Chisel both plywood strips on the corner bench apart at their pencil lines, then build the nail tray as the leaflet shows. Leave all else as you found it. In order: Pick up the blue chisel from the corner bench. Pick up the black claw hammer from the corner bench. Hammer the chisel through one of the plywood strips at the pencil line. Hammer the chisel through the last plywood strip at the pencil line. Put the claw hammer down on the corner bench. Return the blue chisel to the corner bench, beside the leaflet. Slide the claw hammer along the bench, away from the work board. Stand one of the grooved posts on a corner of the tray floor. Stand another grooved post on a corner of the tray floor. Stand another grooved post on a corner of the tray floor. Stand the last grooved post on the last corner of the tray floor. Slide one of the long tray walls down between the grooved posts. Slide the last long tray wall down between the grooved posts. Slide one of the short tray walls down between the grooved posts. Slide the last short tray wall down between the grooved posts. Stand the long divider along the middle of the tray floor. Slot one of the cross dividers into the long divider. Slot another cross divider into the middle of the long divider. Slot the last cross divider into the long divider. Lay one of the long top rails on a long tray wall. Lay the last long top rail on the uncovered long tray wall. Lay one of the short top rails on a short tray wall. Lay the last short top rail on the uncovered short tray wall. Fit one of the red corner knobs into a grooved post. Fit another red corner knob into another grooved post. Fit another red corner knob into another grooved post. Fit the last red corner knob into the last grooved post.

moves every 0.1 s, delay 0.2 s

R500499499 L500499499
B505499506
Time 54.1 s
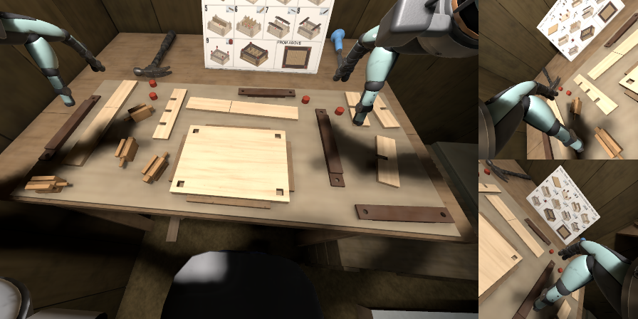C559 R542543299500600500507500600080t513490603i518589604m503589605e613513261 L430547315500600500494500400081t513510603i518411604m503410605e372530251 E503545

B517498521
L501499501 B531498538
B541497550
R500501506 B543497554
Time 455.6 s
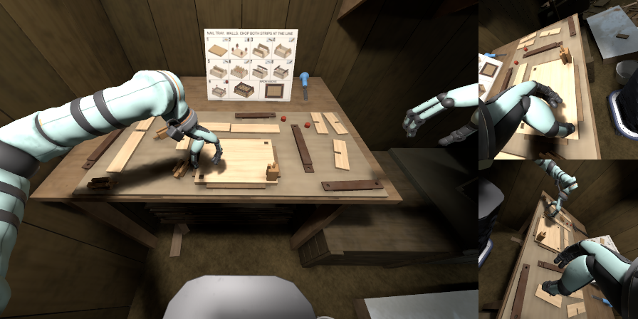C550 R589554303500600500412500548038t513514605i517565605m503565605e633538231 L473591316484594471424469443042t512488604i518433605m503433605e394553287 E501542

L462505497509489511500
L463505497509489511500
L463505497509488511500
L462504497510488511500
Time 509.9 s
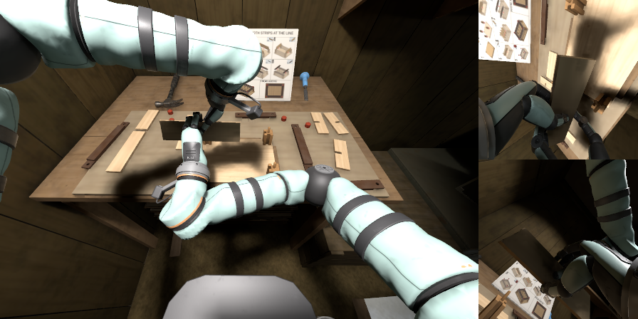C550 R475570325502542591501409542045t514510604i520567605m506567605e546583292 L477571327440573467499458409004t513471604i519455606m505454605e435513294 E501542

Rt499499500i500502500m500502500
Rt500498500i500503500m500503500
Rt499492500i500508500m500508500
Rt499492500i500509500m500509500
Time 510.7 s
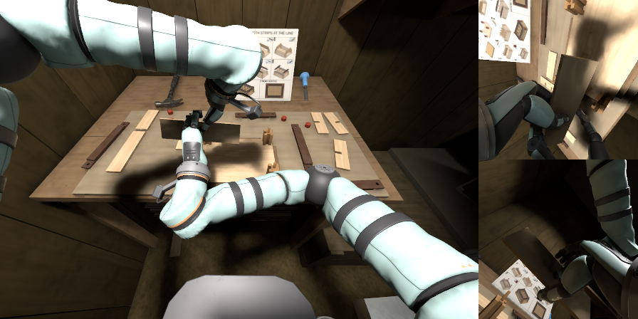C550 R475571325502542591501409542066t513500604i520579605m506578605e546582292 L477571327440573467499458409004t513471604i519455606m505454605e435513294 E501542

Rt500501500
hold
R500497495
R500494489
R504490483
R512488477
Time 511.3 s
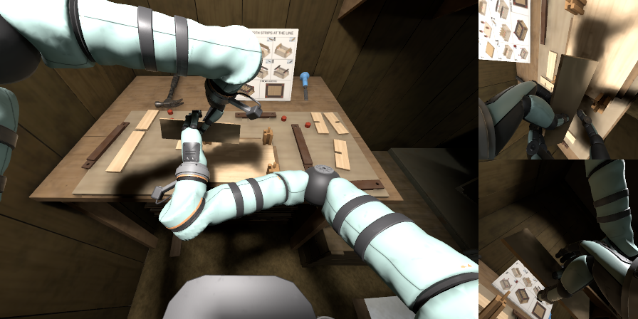C551 R475570323502542591501409542066t513500604i520579605m506578605e545583292 L477571327440573467499458409004t513471604i519455606m505454605e435513294 E501542

R524489479e514508498
R537493489500500500500
R545496499498499499500
R547498504495498498500
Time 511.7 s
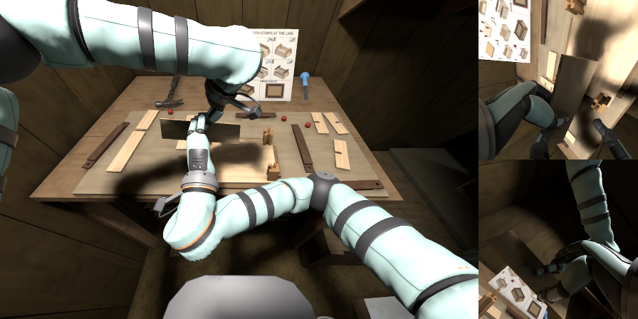C550 R487566316501543590501410543066t513500604i520579605m506578605e552587291 L477572327440573467499458409004t513471604i519455606m505454605e435513295 E501542

R544499507490497498500
R540500509486495497500
R538501510485494496500
R538499511485494495500
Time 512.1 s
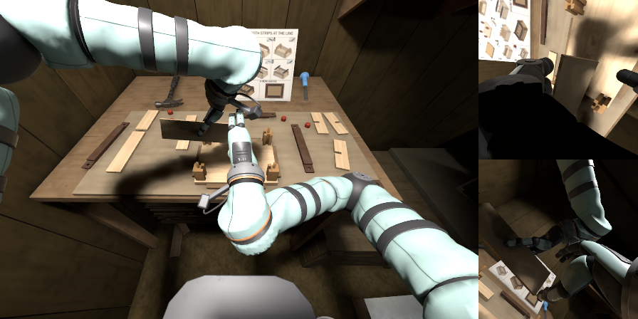C550 R503567319497555583495417555066t513500604i520579605m506578605e573587290 L477571327440573467499458409004t513471604i519455606m505454605e434513294 E501542

R537499510483494495500e551478491 L501500498501501500500
R536500510483494496500e552472488 L504500497502501500500
R536500510484493496500 L508502495505500500500
R536500510484493496500 L513505492508500500500e510502502
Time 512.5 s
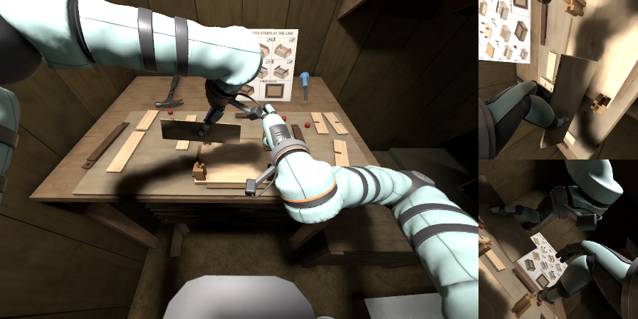C550 R520568323494574567483433573066t513500604i520579605m506578605e595578286 L477572327440574468498459409004t513471604i519455606m505454605e435513294 E501542

R536500510483494495500 L520508489511500499500e514502502
R536500511483494495500 L525511486514500499500e522500501
R535500511483493496500 L528513485516500499500e528499500
R535500511484493496500 L528513485516500499500
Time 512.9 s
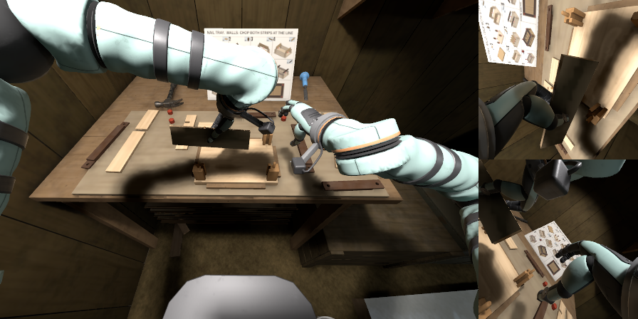C551 R538570328494590542470458586066t513500604i520579605m506578605e615564274 L487577322441579483498478403004t513471604i519455606m505454605e441512295 E501542

R535500511484493496500 L524515487514500499500t501483493i498511495m499507496
R535500511484493496500 L519515489511500498500
R534501512484493496500e505491493 L513514492507501499500
R531501511484494496500 L506512495504501499500
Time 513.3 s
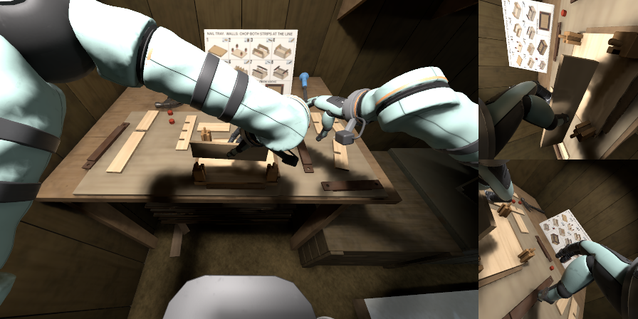C550 R551571332496598521460479589066t513500604i520579605m506578605e623555265 L497584319442582497498496400004t512471604i520455606m505454605e454512294 E501542

R526501508487495496500 L502509498502500499500
R517499505492496497500 L500504499
R509499502495498498500 L499501498
hold
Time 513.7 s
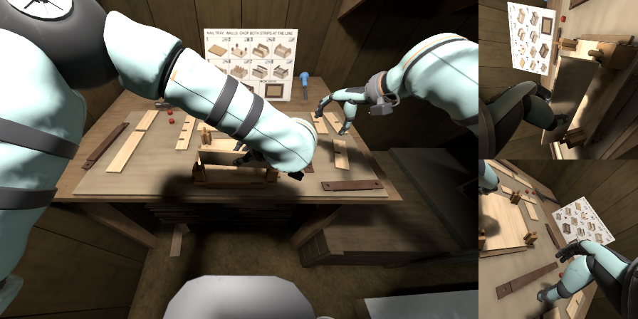C550 R563572335499600502452498588066t513500604i520579605m506578605e623552264 L499588317443582501498500400004t511471604i520456606m505454605e458514293 E501542

hold
hold
hold
hold
Lt504483494
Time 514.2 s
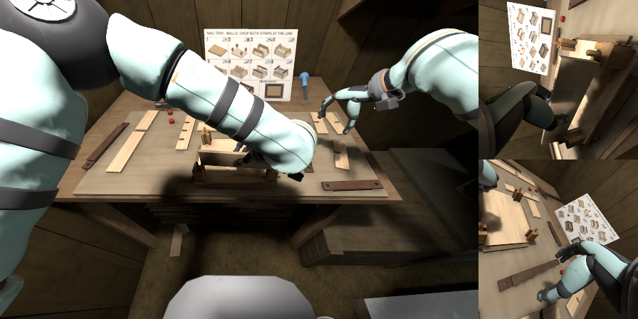C550 R564572336500600500451500587066t513500604i520579605m506578605e623552265 L499588317443582501498500400004t511471604i520456606m505454605e458514294 E501542

R498498498 L498498499
R497498498
L498499499
hold
hold
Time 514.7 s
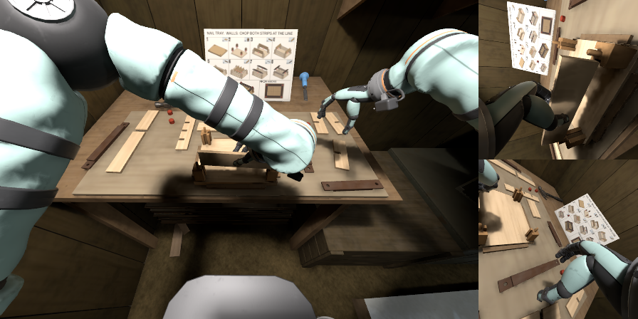C550 R564572336500600500451500587066t513500604i520579605m506578605e623552265 L499588317443582501498500400004t512471604i520456606m505454605e458514294 E501542

L499499499502499501500
L499499499503498501500
L499500500504497501500
L498501500504497501500
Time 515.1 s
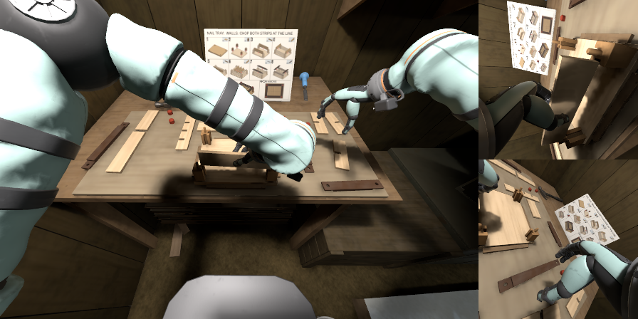C550 R564572336500600500452500587066t513500604i520579605m506578605e623552265 L498589318442581502499502400004t512471604i520456606m505454605e459514293 E501542

L498501499504497501500
L499500499503498501500
R499498499 L499499499502499501500
hold
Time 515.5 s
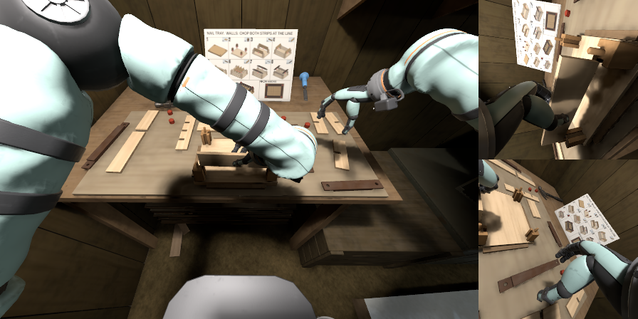C550 R564572336500600500452500587066t513500604i520579605m506578605e623552265 L498589318441580504503507400004t512471604i520456606m505454605e463513292 E501542

hold
hold
L499499499500500499500
L499500500
L499501500
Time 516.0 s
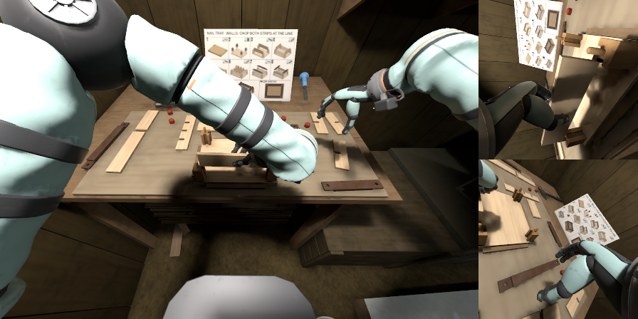C550 R564572336500600500452500587066t513500604i520579605m506578605e623552265 L498590318440580504504508400004t512471604i520456606m505454605e463513292 E501542

L499501500
L499501498
L499502497
L499502498
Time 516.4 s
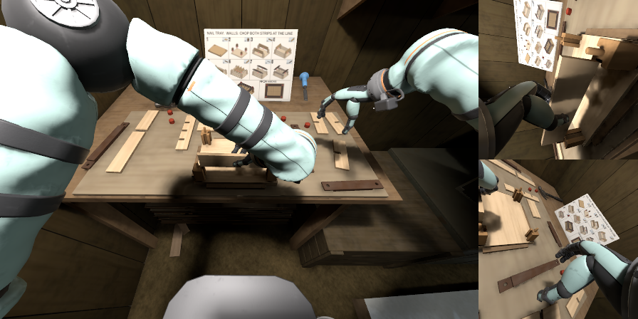C550 R564572336500600500452500587066t513500604i520579605m506578605e623552265 L498591318441580504504508400004t512471604i520456606m505454605e463514292 E501542

L500501500
L501500500
L502500498
L501501498
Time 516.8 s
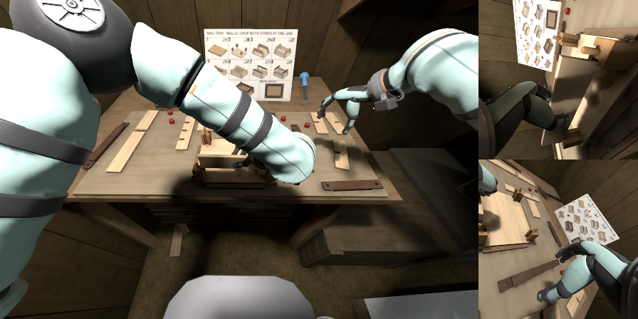C550 R564572336500600500452500587066t513500604i520579605m506578605e623552265 L499592318441580504504508400004t512471604i520456606m505454605e464515292 E501542

L500500500500500499500
L499500499500500498500
L498500497
L498500498501500498500
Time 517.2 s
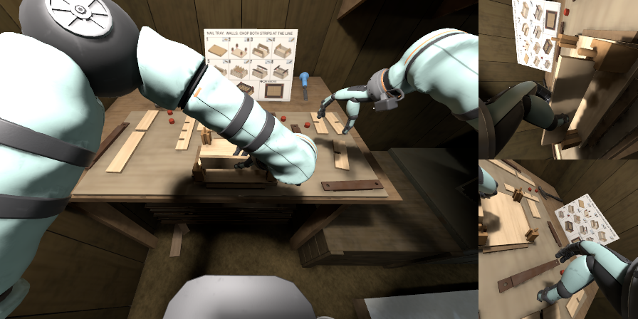C550 R564572336500600500452500587066t513500604i520579605m506578605e623552265 L499593318441581504504508400004t512471604i520456606m505454605e464515293 E501542

L499500501e496506504
L498501500500500499500
L497502499500500499500
L497501498500500499500
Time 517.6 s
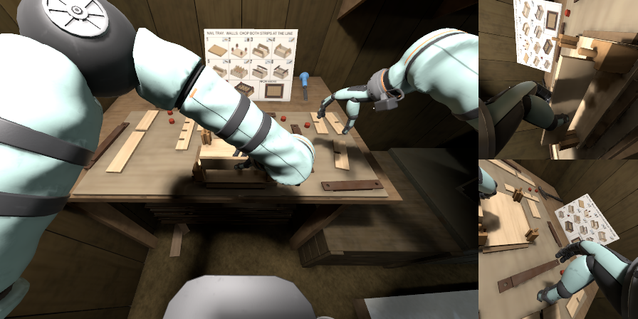C550 R564572336500600500452500587066t513500604i520579605m506578605e623552265 L499593318443582505504508400004t512471604i520456606m505454605e463516294 E501542

hold
hold
hold
L499507499
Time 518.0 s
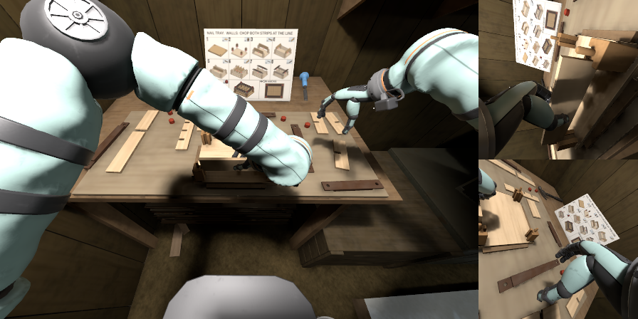C550 R564572336500600500452500587066t513500604i520579605m506578605e623552265 L498594318444583504504508400004t512471604i520456606m505454605e462517294 E501542

L499515499499501499500
L500518499
L500519499499501500500
L499513499
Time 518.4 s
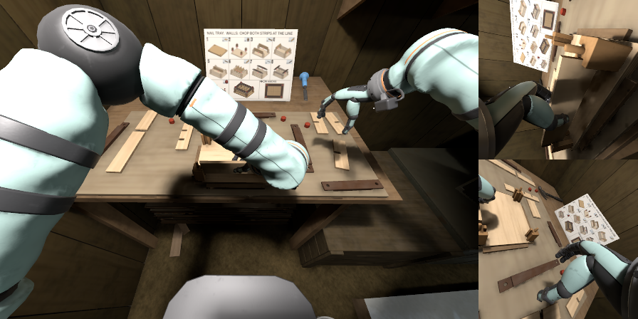C550 R564572336500600500452500587066t513500604i520579605m506578605e623552265 L499600318444583504503507400004t512471604i520456606m505454605e463521295 E501542

L499506499
L499502499500500499500
L499500498
hold
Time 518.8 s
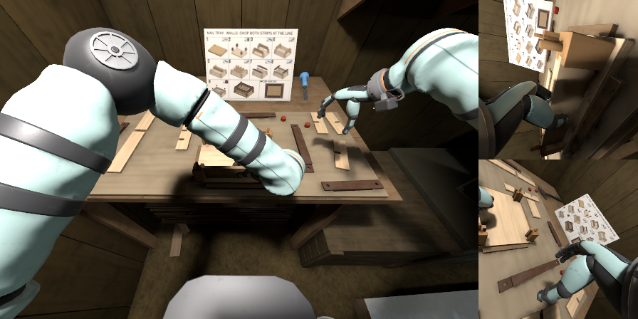C550 R564572336500600500452500587066t513500604i520579605m506578605e623552265 L499604318444583504503506400004t512471604i520456606m505454605e464524296 E501542

L499500499
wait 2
L499498499
L499496499
L499491499
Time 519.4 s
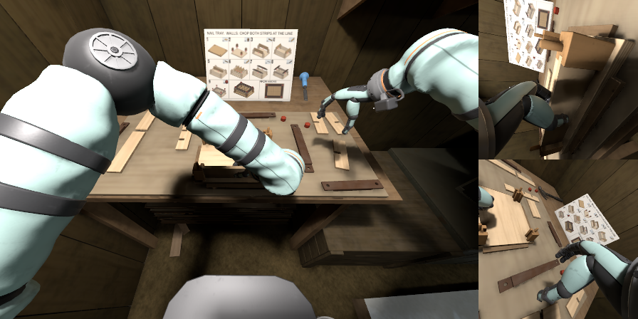C550 R564572336500600500452500587066t513500604i520579605m506578605e623552265 L499604318445583504503506400004t512471604i520455606m505454605e463524296 E501542

L499487499
L499485498e495496500
L499484498e495496500
L499484499e496492498
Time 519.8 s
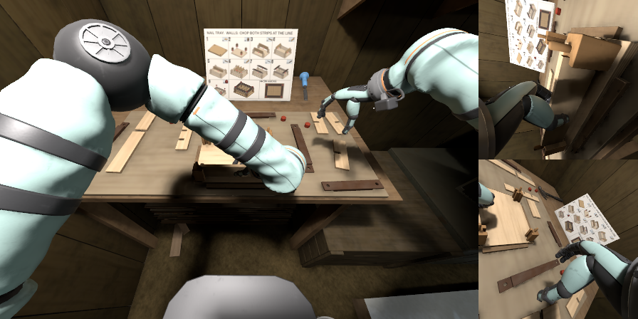C550 R564572336500600500452500587066t513500604i520579605m506578605e623552265 L499601318445583504503506400004t512471604i520456606m505454605e462521295 E501542

L499484499
L499485499
L499485499
L499489499
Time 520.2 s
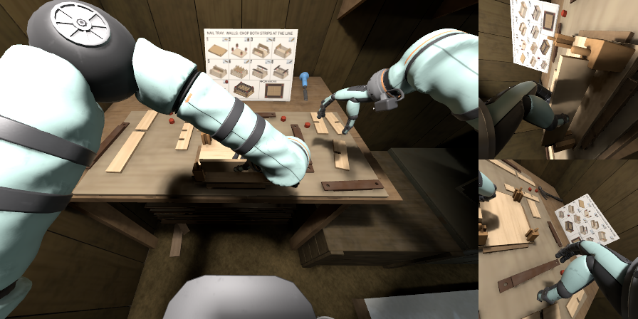C550 R564572336500600500452500587066t513500604i520579605m506578605e623552265 L499594318445583504503506400004t512471604i520455606m505454605e461516294 E501542

L499493499t504482493m500507497
hold
hold
hold
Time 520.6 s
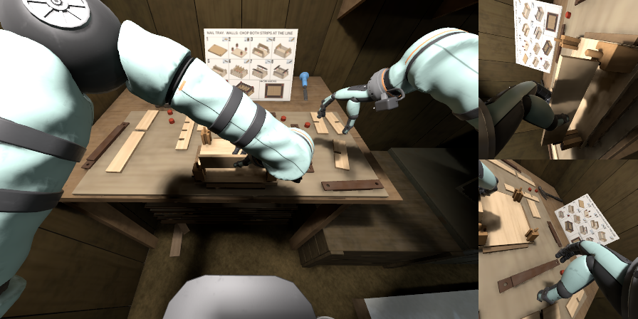C550 R564572336500600500452500587066t513500604i520579605m506578605e623552265 L499591318445583504503506400004t512471604i520455606m505454605e460514293 E501542

L499497500500500501500
L498496500500500502500
L498496499499500502500
L498496499
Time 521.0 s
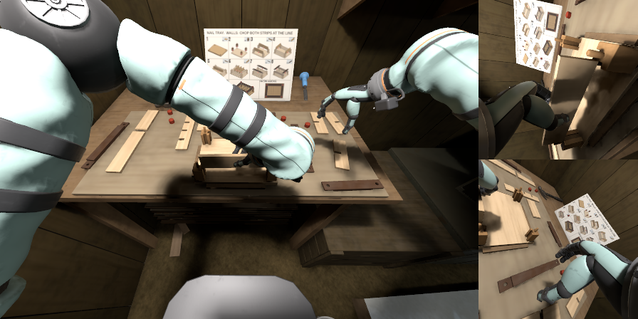C550 R564572336500600500452500587066t513500604i520579605m506578605e623552265 L499590318444583503503506400004t513471604i520455606m505454605e460514293 E501542

L499497499500500501500
L499498499
hold
hold
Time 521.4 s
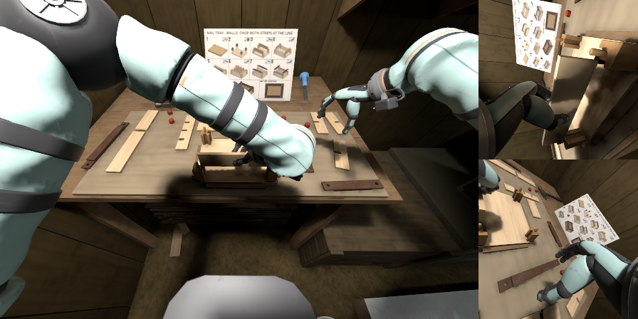C550 R564572336500600500452500587066t513500604i520579605m506578605e623552265 L498589319442581503503505400004t513471604i520455606m505454605e461514293 E501542

L499499499501501500500
L498500498501502501500
L498501498501501502500
L499501500
L500502499
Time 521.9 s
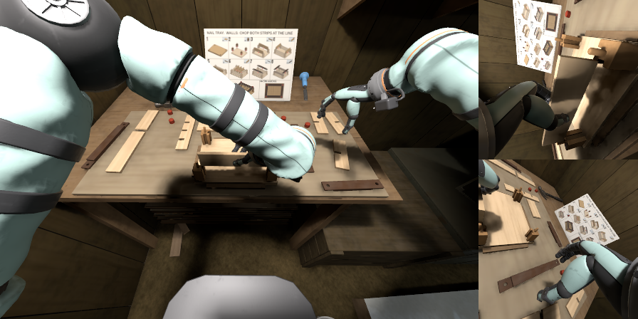C550 R564572336500600500452500587066t513500604i520579605m506578605e623552265 L498590318441580505501507400004t513471604i520455606m505454605e462514293 E501542

L499502497
L499501497
L499501500
L500501500
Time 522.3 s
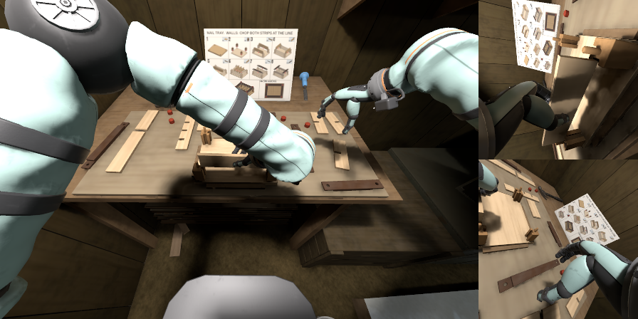C550 R564572336500600500452500587066t513500604i520579605m506578605e623552265 L498591318440580505501507400004t513471604i520455606m505454605e462515293 E501542

L502500498
L502500498
L501500500
L499500500500500499500
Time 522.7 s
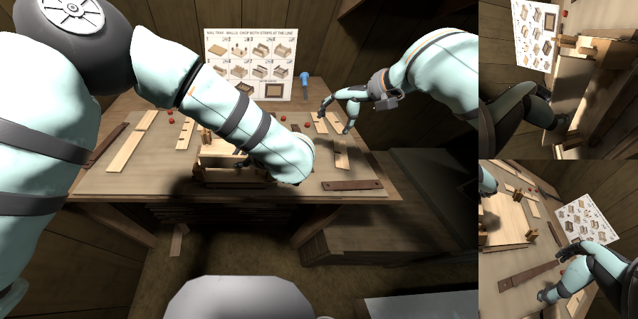C550 R564572336500600500452500587066t513500604i520579605m506578605e623552265 L499592318440580505501507400004t513471604i520455606m505454605e463515293 E501542

L498500497500500498500
L498500497
L499500500500500498500
L498501501
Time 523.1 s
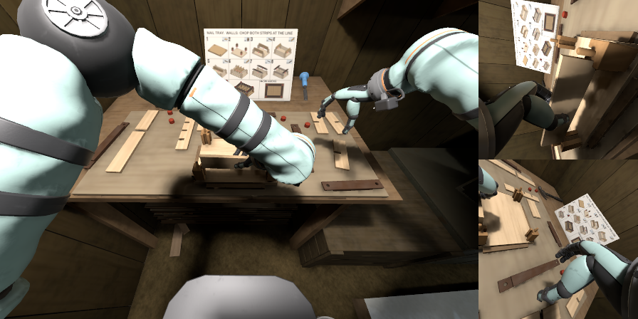C550 R564572336500600500452500587066t513500604i520579605m506578605e623552265 L499593318442581505501507400004t513471604i520455606m505454605e463516293 E501542

L497502499500500499500
L497502498500500499500
hold
hold
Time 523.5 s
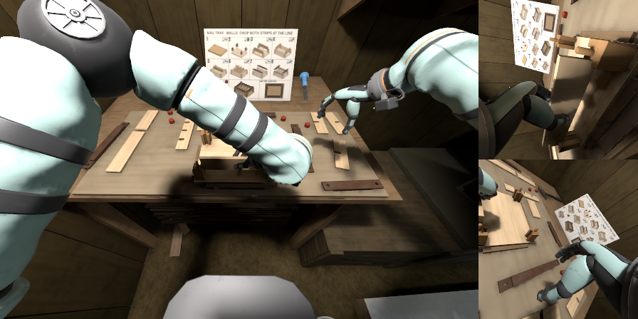C550 R564572336500600500452500587066t513500604i520579605m506578605e623552265 L498594318443582505501506400004t513471604i520455606m505454605e462517294 E501542

hold
L499506499
L500515499500501499500e502516506
L500519499e501518507
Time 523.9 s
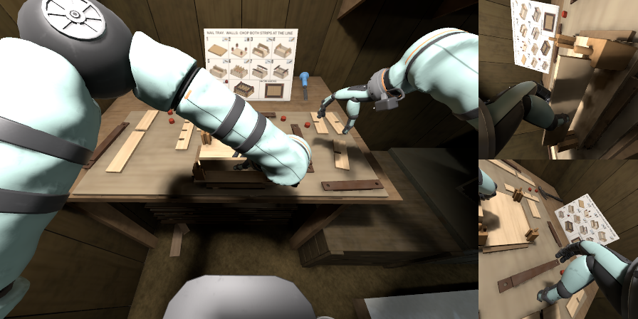C550 R564572336500600500452500587066t513500604i520579605m506578605e623552265 L498597318444582504501506400004t513471604i520455606m505454605e462518294 E501542

L499518499500501500500e503517505
L499513498501501500500e502513504
L499507498e502508502
Le500503501
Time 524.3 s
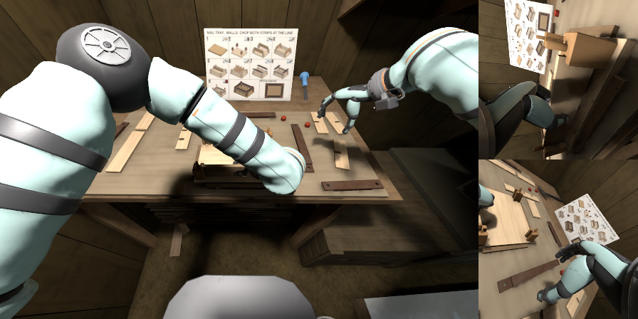C551 R564571335500600500452500587066t513500604i520579605m506578605e623552264 L499604318444583506500507400004t512471604i520455606m505454605e463523296 E501542

hold
hold
hold
hold
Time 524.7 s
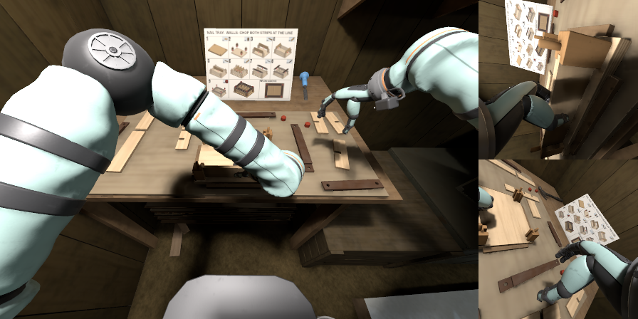C550 R564571336500600500452500587066t513500604i520579605m506578605e623552265 L499604318444583506500507400004t512471604i520455606m505454605e463524296 E501542

hold
L499499499
hold
hold
L499499499
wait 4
Lt503488496i498508497m500505498
Lt501496499i500502499m500502499
Lt500501500i500499500m500499500
Lt500501500i500499500m500498500
Lt500502500i500498500m500498500
Lt500502500i500498500m500497500
L499498499t500506500i500491500m500493500
Lt501511500i500485500m500488500
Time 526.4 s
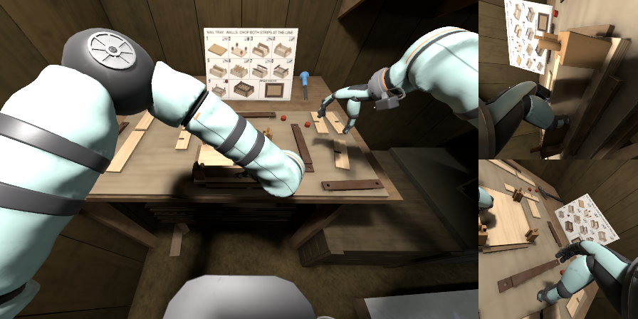C551 R564571335500600500452500587066t513500604i520579605m506578605e623552265 L499604318444583506500507400009t512473604i520453606m505452605e463524296 E501542

Lt501515500i500482499m500484500
Lt501518500i499483499m500482500
Lt500519500i500482499m500482500
Li500486500m500486500
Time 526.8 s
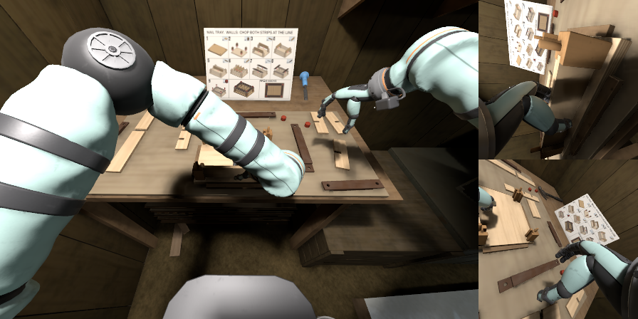C551 R564571335500600500452500587066t513500604i520579605m506578605e623552265 L499604318444583506500507400040t513488604i520435605m505435605e463524296 E501542

Lt500506500
hold
hold
hold
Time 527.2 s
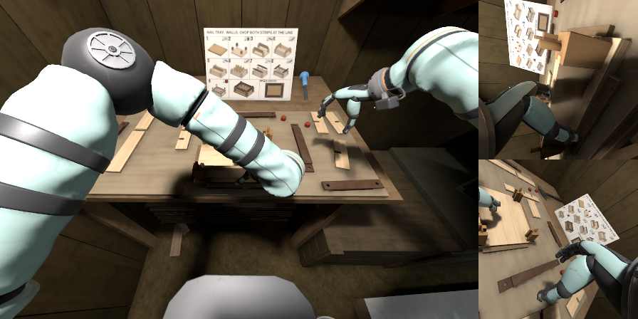C551 R564571335500600500452500587066t513500604i520579605m506578605e623552265 L499604318444583506500507400066t513500604i520421605m505421605e463524296 E501542

L499498499
L499494499
L499488499
L499478499
L497471499
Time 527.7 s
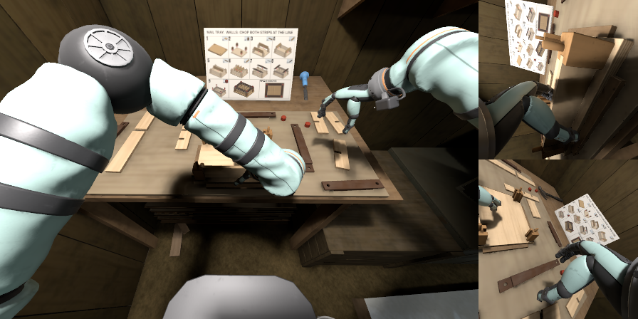C551 R564571335500600500452500587066t513500604i520579605m506578605e623552265 L499600318444583506500507400066t513500604i520421605m505421605e463522296 E501542

L493469501500498499500
L487472503501495498500
L476480507503490497500e480489499
L466487511504486496500
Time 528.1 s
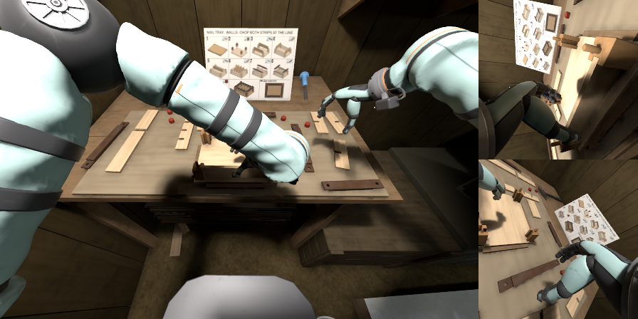C551 R564571335500600500452500587066t513500604i520579605m506578605e623552265 L496589319445584505503508400066t513500604i520421605m505421605e458513293 E501542

L461492513504485495500
L459493513504484494500
L458493513504483494500
L459494513505483495500
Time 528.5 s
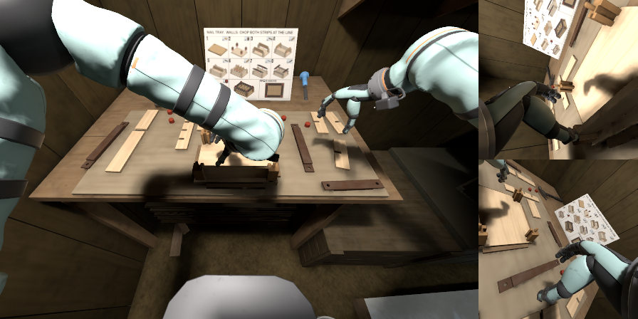C551 R564571335500600500451500587066t513500604i520579605m506578605e623552265 L478585325453588497529512405066t513500604i520421605m505421605e445509293 E501542

L459498512505483495500e471501499
L459501512505484495500e470506500
L458505513505484495500
L458509513504483494500
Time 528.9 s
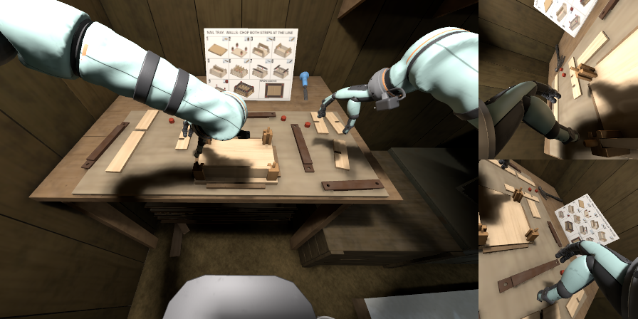C551 R564571335500600500452500587066t513500604i520579605m506578605e623552265 L461586331462592493553515417066t513500604i520421605m505421605e432508292 E501542

L458510513505483494500
L458511512505484495500
L459510512505484495500
L458510512505484495500
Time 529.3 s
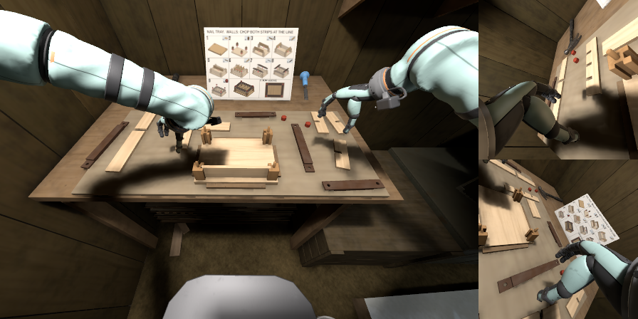C551 R564571335500600500452500587066t513500604i520579605m506578605e623552264 L445590337472596491572515432066t513500604i520421605m505421605e420512291 E501542

L459511513505484494500
L459511512505484494500
L458511512505484495500
L459511512505484495500
